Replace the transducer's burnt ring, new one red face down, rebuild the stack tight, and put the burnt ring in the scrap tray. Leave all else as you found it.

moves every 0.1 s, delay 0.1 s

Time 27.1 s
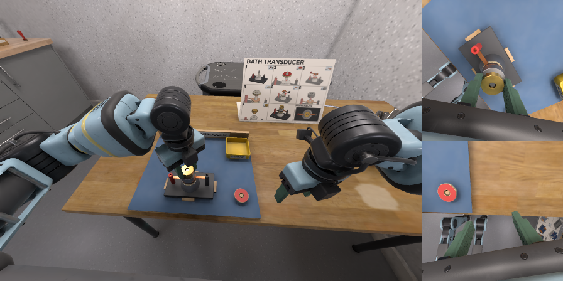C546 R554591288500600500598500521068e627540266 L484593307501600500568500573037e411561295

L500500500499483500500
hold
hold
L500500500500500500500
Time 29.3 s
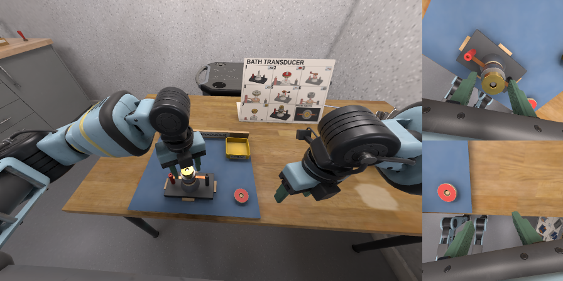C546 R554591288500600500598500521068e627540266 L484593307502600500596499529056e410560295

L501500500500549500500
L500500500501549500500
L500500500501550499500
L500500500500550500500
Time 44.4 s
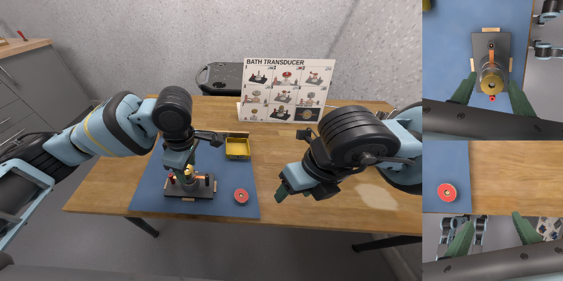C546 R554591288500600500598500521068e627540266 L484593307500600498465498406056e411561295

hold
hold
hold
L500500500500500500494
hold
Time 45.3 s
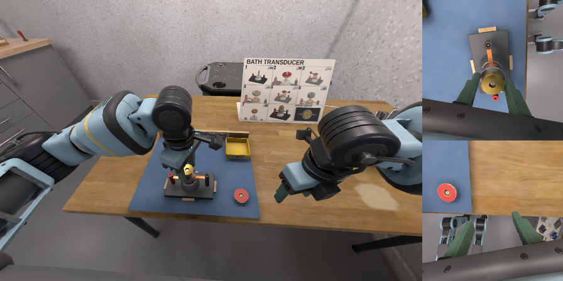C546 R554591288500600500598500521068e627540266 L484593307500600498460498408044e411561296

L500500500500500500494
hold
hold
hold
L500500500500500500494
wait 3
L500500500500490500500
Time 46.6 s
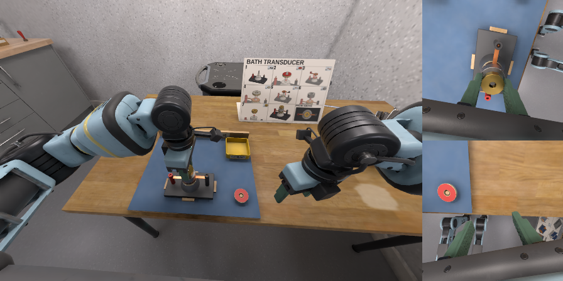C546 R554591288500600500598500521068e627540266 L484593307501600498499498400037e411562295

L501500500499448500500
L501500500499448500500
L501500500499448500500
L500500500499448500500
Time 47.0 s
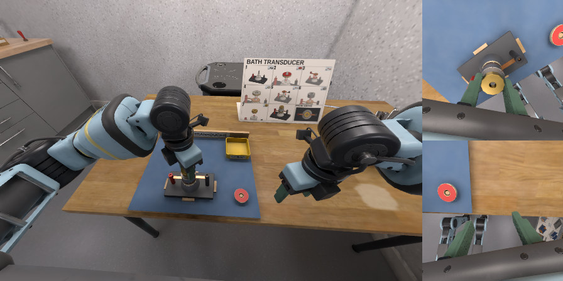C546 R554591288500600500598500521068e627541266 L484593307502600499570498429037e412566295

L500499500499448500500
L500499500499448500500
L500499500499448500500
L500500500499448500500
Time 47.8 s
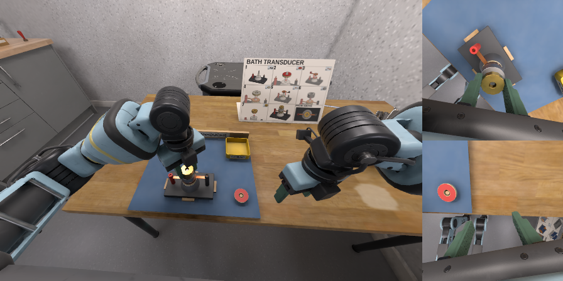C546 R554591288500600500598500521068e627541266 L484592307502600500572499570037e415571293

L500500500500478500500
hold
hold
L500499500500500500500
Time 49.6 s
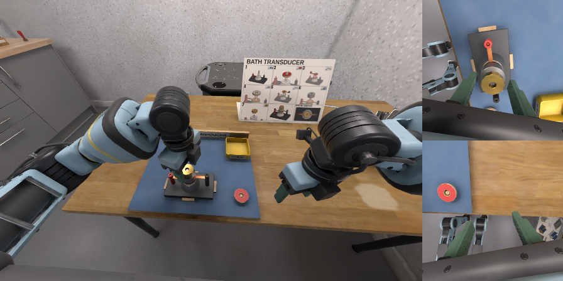C546 R554591288500600500598500521068e627540266 L484592307502600501544499590056e414569294

L500500500500548500500
L500500500501549499500
L500500500501550499500
L500500500500550500500
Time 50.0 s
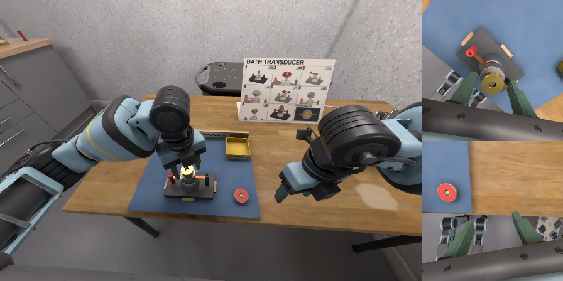C546 R554591288500600500598500521068e627540266 L484592307503600500591498542056e413567294

L500500500500549500500
L500500499500550500500
L500500499501550499500
L500500500501550499500
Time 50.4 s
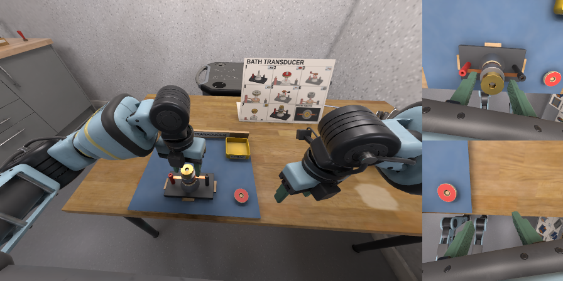C546 R547588287500600500598500520068e621538264 L478590306502600498591497459056e406562295

L499500500500550500500
L499500500500549500500
L500500500501549500500
L500500501501550500500
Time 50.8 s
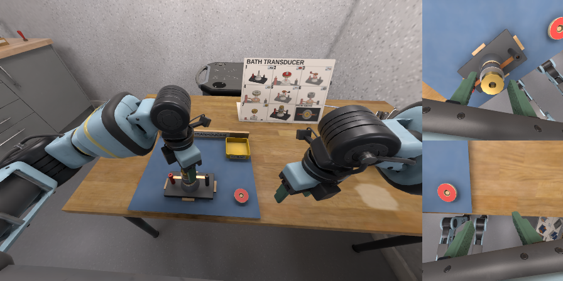C546 R554591288500600500598500521068e627540266 L484592307501600497548497413056e411563295

L500500501500550500500
L500500500500549500500
L500500500500538499500
L500499500500518499500
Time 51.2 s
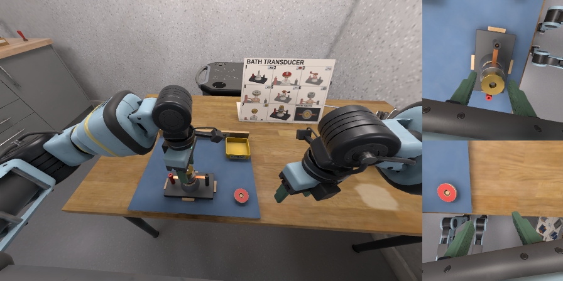C546 R554591288500600500598500521068e627540266 L484592307500600498476498403056e412561296

hold
L500500500
hold
hold
hold
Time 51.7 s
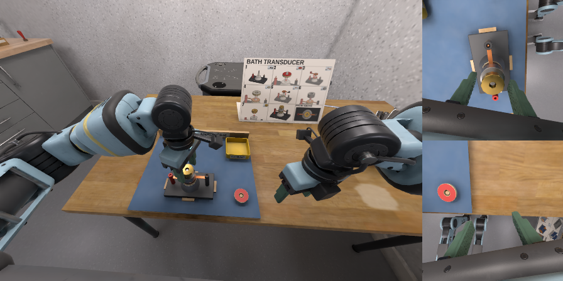C546 R554591288500600500598500521068e627540266 L484592307500600498461498408056e411561295

L500500499500500500494
hold
L500500500500500500494
hold
L500500500500500500494
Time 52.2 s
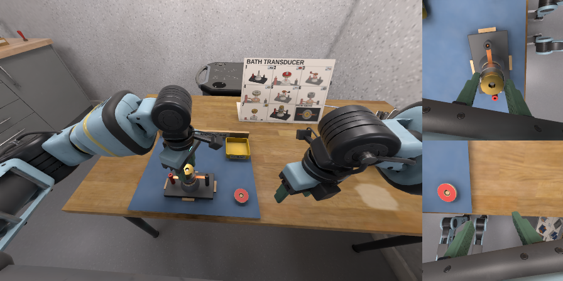C546 R554591288500600500598500521068e627540266 L484592307500600498461498408044e411561295

hold
L500500500500500500494
hold
hold
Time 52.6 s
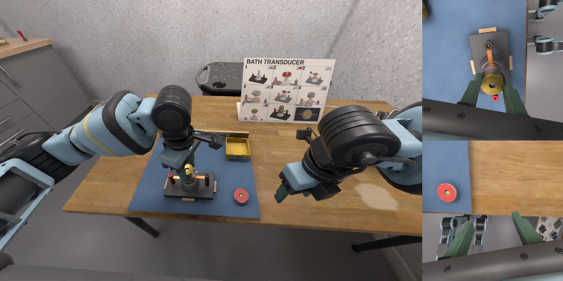C546 R547588287500600500598500520068e621538264 L478590306500600498460498408037e405559296

hold
L500500500500500501494
hold
L500500500500500500500
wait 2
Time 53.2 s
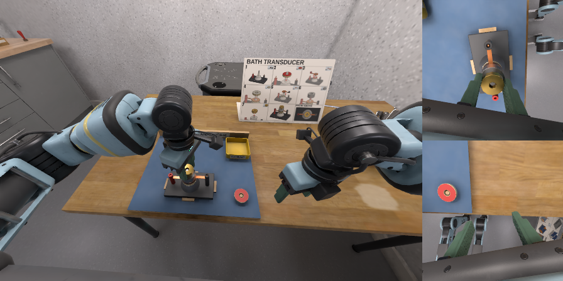C546 R554591288500600500598500521068e627540266 L484592307500600498461498408037e411561296

L500500500500489500500
L500500500500468500500
L500500500499453500500
L500500500499449500500
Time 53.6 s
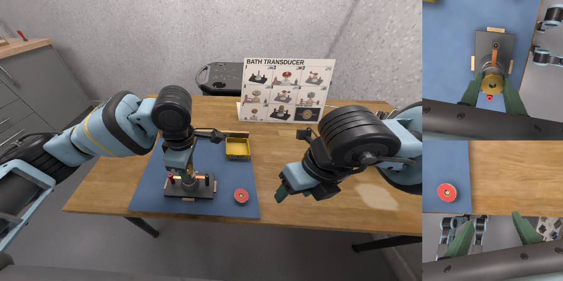C546 R554591288500600500598500521068e627540266 L484592307501600498491498400037e411562295

L500500500499452501500
L500500500499470500500
L500500500499489500500
hold
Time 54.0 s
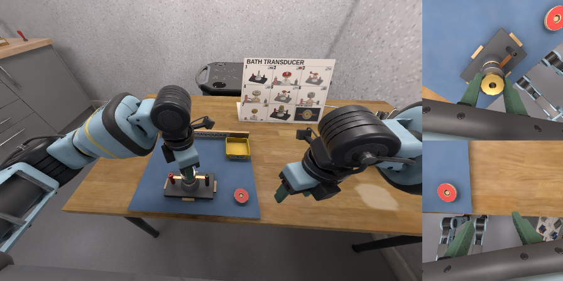C546 R554591288500600500598500521068e627540266 L484592307501600498545498411037e412564295

hold
L500499500500500500500e498495501
L500498500e497493501
Le499495501
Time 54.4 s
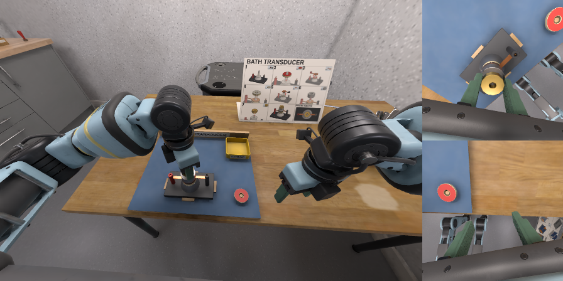C546 R554591288500600500598500521068e627540266 L484592307501600498545498411037e412563295

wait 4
L500499500
hold
hold
L500499500500500500519
hold
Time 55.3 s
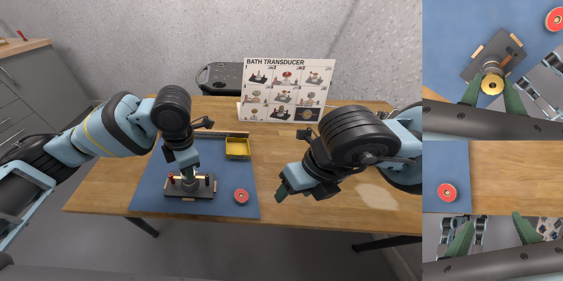C546 R547588287500600500598500520068e621538264 L478590306501600498544498410037e405560295

hold
hold
hold
hold
L500500500500500500494
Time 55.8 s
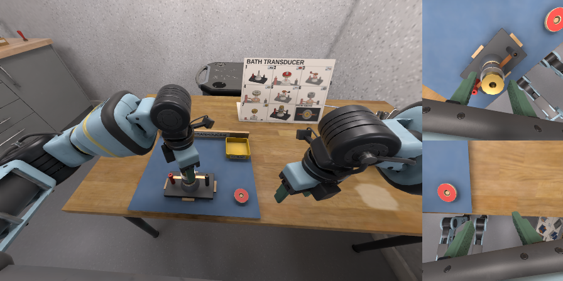C546 R547588287500600500598500520068e621538264 L478589306501600498544498410056e405560295

hold
L500500500500500500494
hold
L500500500500500500494
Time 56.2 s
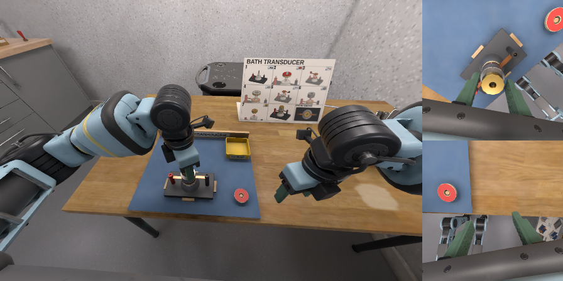C546 R554591288500600500598500521068e627540266 L484592307501600498545498411046e411562295

hold
L500500500500500500494
hold
L500500500500500500494
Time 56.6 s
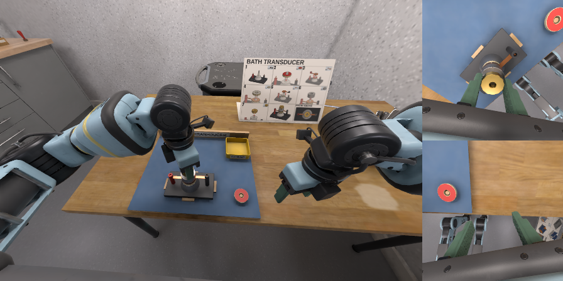C546 R554591288500600500598500521068e627540266 L484592307501600498545498411037e411562295

hold
L500500500500500500494
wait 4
L500500500500495500500
L500500500500487500500
L500500500500482500500
L500500500500480500500
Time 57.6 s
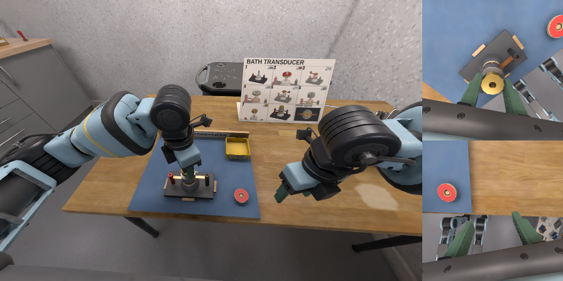C546 R554591288500600500598500521068e627540266 L484592307501600499556498417037e411563295

L500500500499479500500
L500500500499479501500
L500500500499480501500
L500500500500480500500
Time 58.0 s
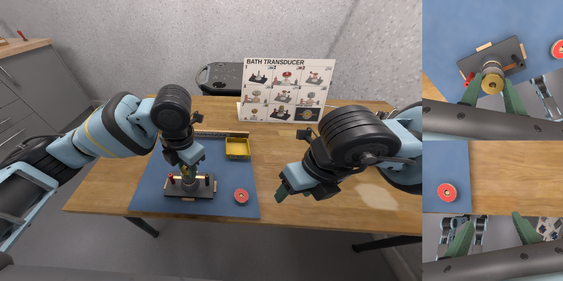C546 R554591288500600500598500521068e627540266 L484592307501600498579498438037e412564295

L500500500500480500500
L500500500500480500500
L500500500500479500500
L500500500499479500500
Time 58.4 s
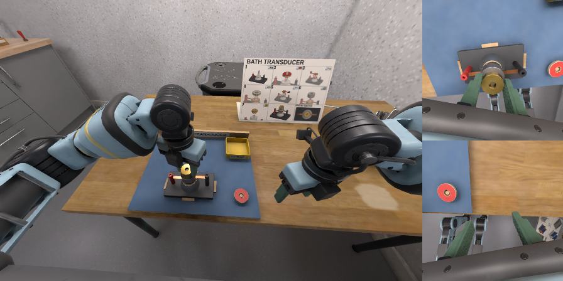C546 R554591288500600500598500521068e627540266 L484592307501600499594498465037e412565295

L500500500499480500500
L500500500500481500500
L500500500500488500500
hold
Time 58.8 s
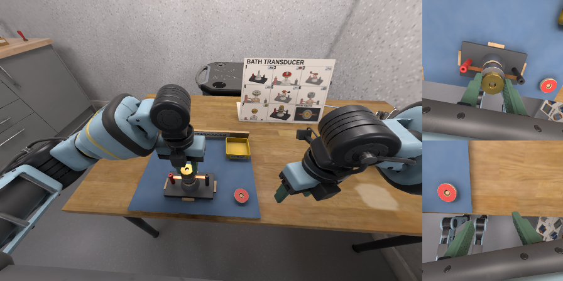C546 R554591288500600500598500521068e627540266 L484592307501600499600498494037e413566295

hold
L500500500500497500500
L500500500500479501500
L500500500499460501500
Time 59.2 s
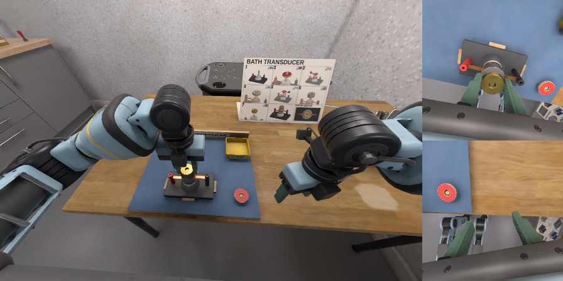C546 R554591288500600500598500521068e627540266 L484592307501600499600499501037e413566295

L500500500499451501500
L500500500499449501500
L500500499499449501500
L500500499499450501500
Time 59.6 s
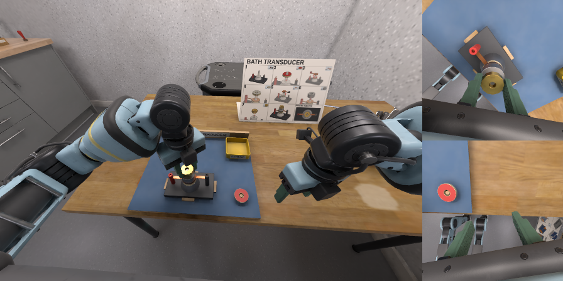C546 R554591288500600500598500521068e627540266 L484592307502600499574500567037e414569294

L500500499499463501500
L500500500499483501500
hold
hold
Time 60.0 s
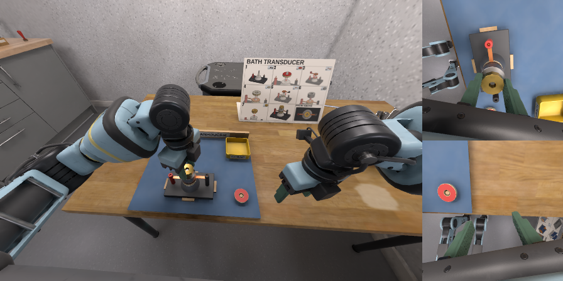C546 R547588287500600500598500520068e621538264 L478589306501600499540500592037e409568294

L500500500500500500500
L500499500
L500498500e498495501
Le497495501
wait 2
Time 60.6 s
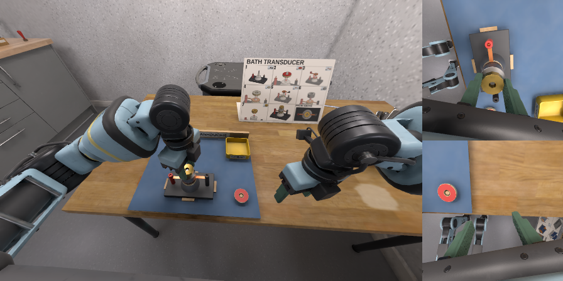C546 R547588287500600500598500520068e621538264 L478589306502600499540500592037e408567294

L500500500500500500519
hold
hold
hold
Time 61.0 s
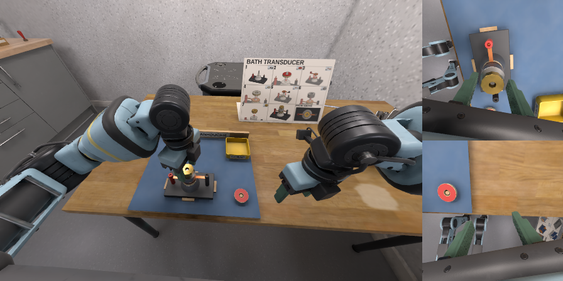C546 R554591288500600500598500521068e627540266 L484592307502600500539500592056e414569294

hold
hold
L500500500500511500500
L500500500500531500500
L500500500500545499500
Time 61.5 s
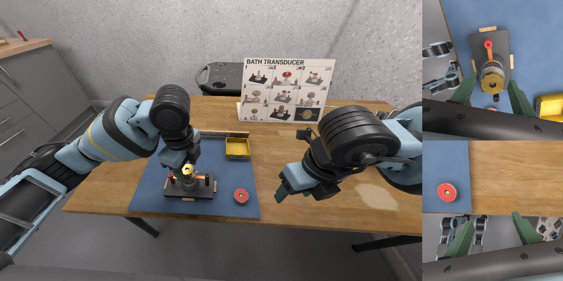C546 R554591288500600500598500521068e627540266 L484592307501600499545500589056e414569294

L500500499501549499500
L500500499501549499500
L500500500500550499500
L500500501500550500500
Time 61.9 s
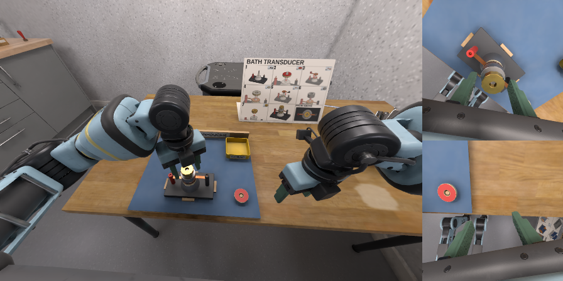C546 R554591288500600500598500521068e627540266 L484592307502600499592498539056e413567294

L500500500501550500500
L501500500501550499500
L500500500500549499500
L500500500500549499500
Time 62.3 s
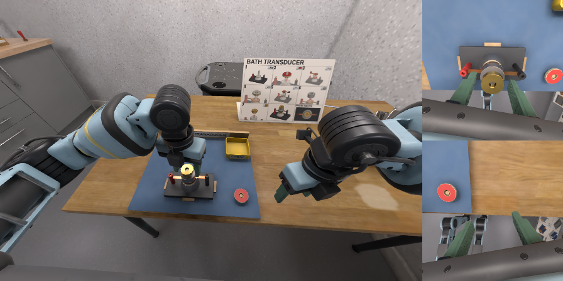C546 R554591288500600500598500521068e627540266 L484592307502600498594498465056e412565295

L500500500500549499500
L500500500501550500500
L499500500501550499500
L500500500500549499500
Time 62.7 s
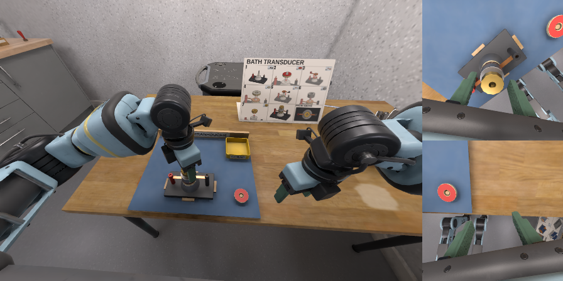C546 R554591288500600500598500521068e627540266 L484592307501600498545497411056e412563295

L500500500500549499500
L500500500501549499500
L499500500501535500500
L500500500500515500500
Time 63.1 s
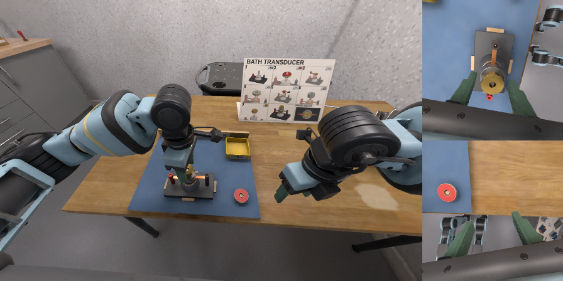C546 R554591288500600500598500521068e627540266 L484592307501600497473498404056e411561295

hold
hold
hold
L500500500500500500494
hold
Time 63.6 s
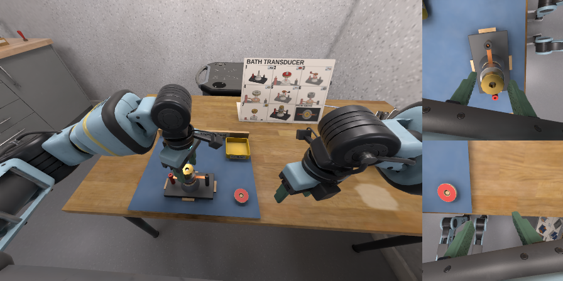C546 R554591288500600500598500521068e627540266 L484592307501600497461498408056e411561295

L500500500500500500494
hold
L500500500500500500494
hold
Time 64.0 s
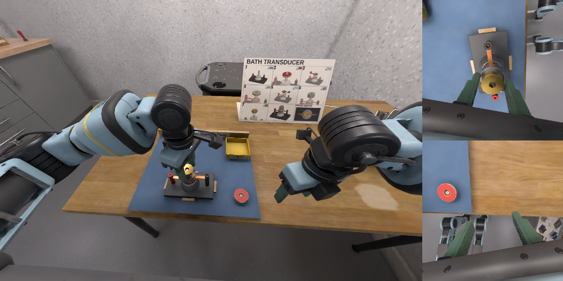C546 R554591288500600500598500521068e627540266 L484592307501600497460498408044e411561296

L500500500500500500494
hold
hold
hold
L500500500500500500494
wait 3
L500500500500493500500
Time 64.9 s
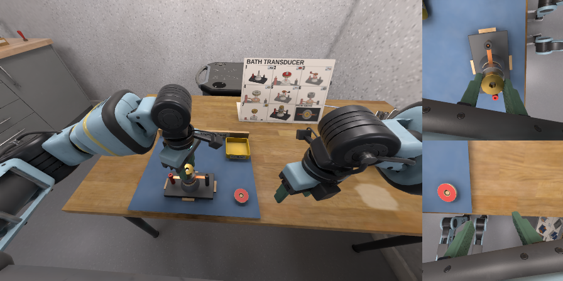C546 R554591288500600500598500521068e627540266 L484592307501600497460498408037e411561296

L500500500500474501500
L499500500500456501500
L499500500500449501500
L499500500499448501500
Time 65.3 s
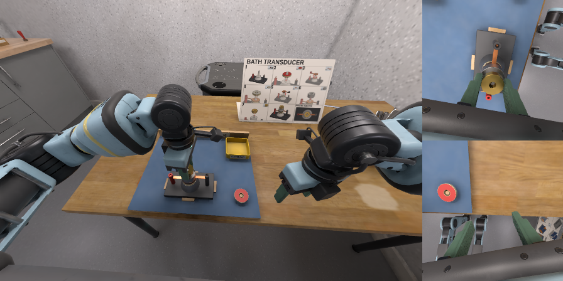C546 R554591288500600500598500521068e627540266 L484592307501600498496498400037e412562295

L500500500499448501500
L500500500499448501500
L500500500499448501500
L500500500499448500500
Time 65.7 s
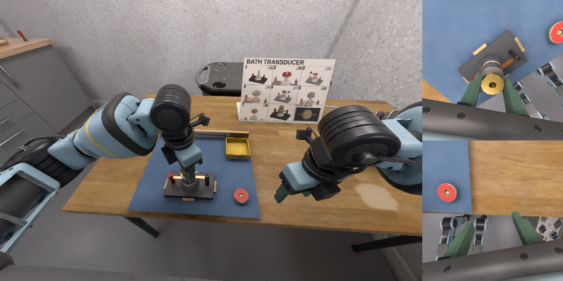C546 R554591288500600500598500521068e627540266 L484592307501600499567498426037e412565295

L500500500499448500500
L500500500499448500500
L500500500499447500500
L500500500499447500500
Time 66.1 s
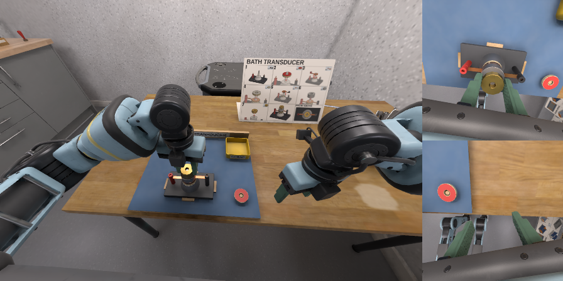C546 R554591288500600500598500521068e627540266 L484592307502600499600498495037e414568294

L500500500499448500500
L500500500499448501500
L500500500499448501500
L500500500499454501500
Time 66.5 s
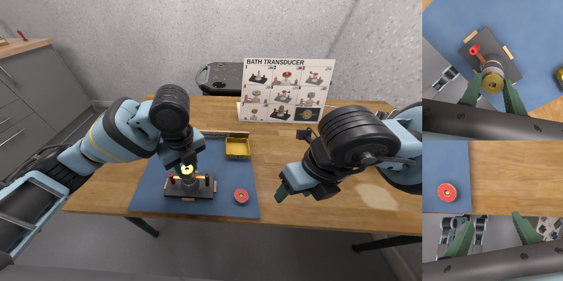C546 R554591288500600500598500521068e627540266 L484592307502600499574499567037e415570294

L500500500499474501500
hold
L500500500500499500500
hold
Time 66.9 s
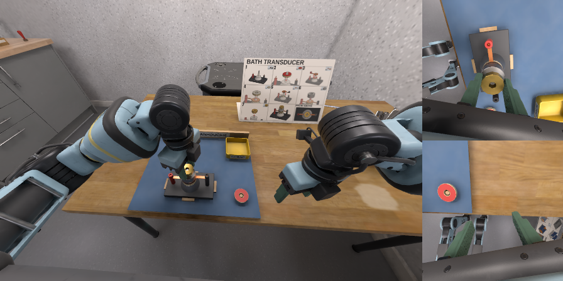C546 R554591288500600500598500521068e627540266 L484592307502600500539500592037e415570294

hold
L500499500
L500498500e498495501
Le497495501
hold
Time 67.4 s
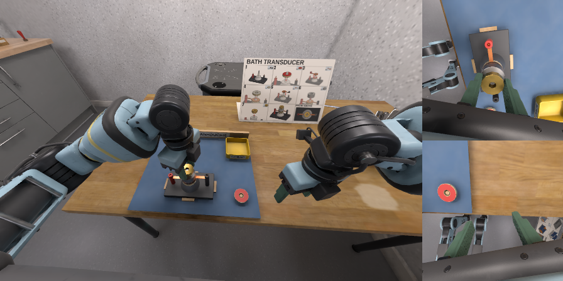C546 R547588287500600500598500520068e621538264 L478589306502600500540500592037e408567294

hold
L500500500500500500519
hold
hold
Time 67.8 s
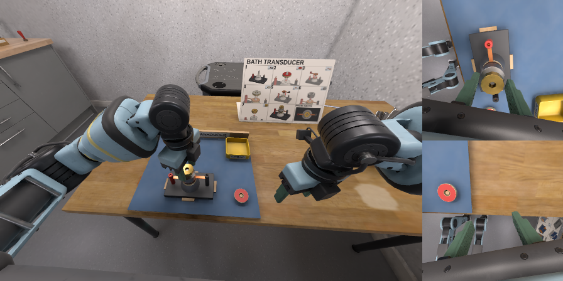C546 R554591288500600500598500521068e627540266 L484592307502600500539499592053e414569294

hold
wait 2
L500500500500511500500
L500500500500531500500
L500500500500545499500
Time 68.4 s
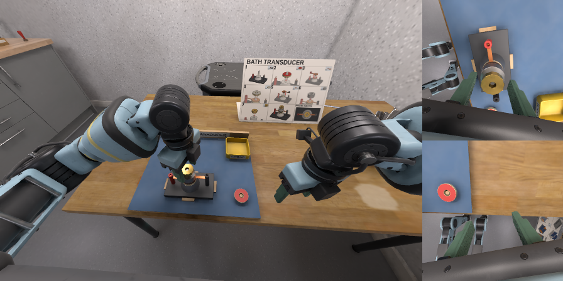C546 R554591288500600500598500521068e627541266 L484592307502600500551500586056e414568294

L500500499501549499500
L500500500501549499500
L501500500500550499500
L500500500500550499500
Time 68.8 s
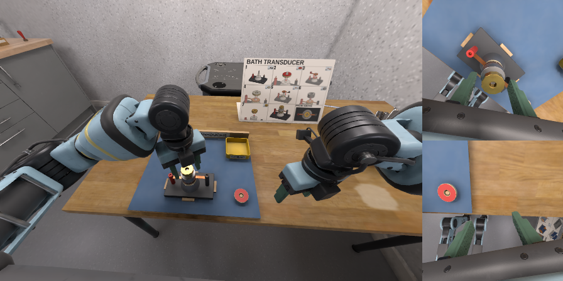C546 R554591288500600500598500521068e627541266 L484592307502600499592498539056e413567294

L500500500501550499500
L500500500501550500500
L500500500501549500500
L500500500500549499500
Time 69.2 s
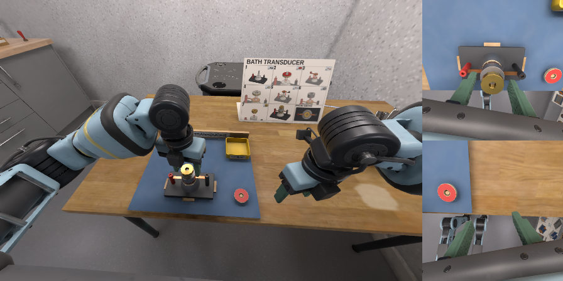C546 R554591288500600500598500521068e627541266 L484592307502600498594497465056e412565295

L500500499500549499500
L500500500501550499500
L500500500501550500500
L499499500500549500500
